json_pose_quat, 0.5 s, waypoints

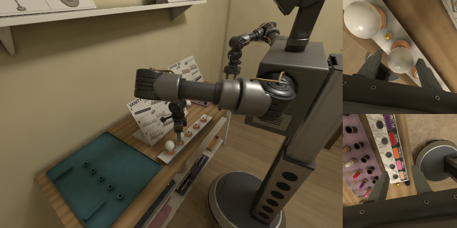R 373 -421 181, 0 0 -100, -100 4 0, 45. L 443 222 92, 0 0 -100, 54 -84 0, 69. Base. Camera 65 755 722, 50 -63 -59, -81 -58 -7
{"right": {"position": [0.373, -0.421, 0.181], "rotation": [0.002, -0.693, 0.721, -0.001], "gripper": 0.045}, "left": {"position": [0.443, 0.222, 0.092], "rotation": [0.001, -0.960, -0.279, -0.001], "gripper": 0.069}, "base": [0.000, 0.000, 0.000]}

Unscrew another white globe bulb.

{"left": {"position": [0.443, 0.221, 0.072], "rotation": [0.001, -0.970, -0.243, 0.000], "gripper": 0.065}}
